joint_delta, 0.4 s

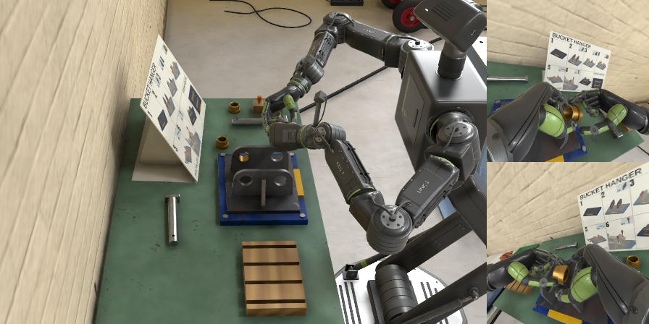R joints 84 54 -90 124 41 -27 120, 462 -14 1026, -1 89 -46, 100 2 0, 37, tips 15 11 125, 15 82 126, 6 44 74, -10 40 66, -21 39 60. L joints 70 49 -67 125 53 -47 102, 463 14 1032, 0 -82 -57, -100 -1 1, 16, tips 14 -26 124, 15 -69 125, 6 -45 63, -10 -42 56, -22 -41 51. Torso joints 378. Base. Camera 646 1501 2072, -4 -79 -61, -100 3 3

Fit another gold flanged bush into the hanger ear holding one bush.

R500500500500500500500493t500504500i500494500m500500500r500500500l500500500 L501500501500501500500485t502481495i503519495m500501501r500500500l500500500 B500500500
